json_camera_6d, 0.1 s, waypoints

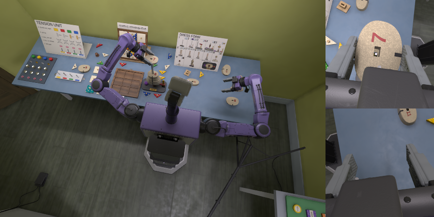R 464 -172 1224, -68 8 73, 27 -90 35, 81. L -82 -347 1142, 70 37 61, -17 92 -36, 70. Base. Camera 1331, -1 -36 -93
{"right": {"position": [0.464, -0.172, 1.224], "rotation": [-0.683, -0.434, -0.588, 0.272, -0.898, 0.346], "gripper": 0.081}, "left": {"position": [-0.082, -0.347, 1.142], "rotation": [0.692, -0.145, -0.707, -0.172, 0.918, -0.357], "gripper": 0.070}, "base": [0.000, 0.000, 0.000]}

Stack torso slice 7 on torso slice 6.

{"right": {"position": [0.463, -0.172, 1.224], "rotation": [-0.683, -0.434, -0.588, 0.272, -0.898, 0.346], "gripper": 0.081}, "left": {"position": [-0.084, -0.342, 1.158], "rotation": [0.692, -0.146, -0.707, -0.170, 0.918, -0.357], "gripper": 0.060}, "base": [0.000, 0.000, 0.001]}
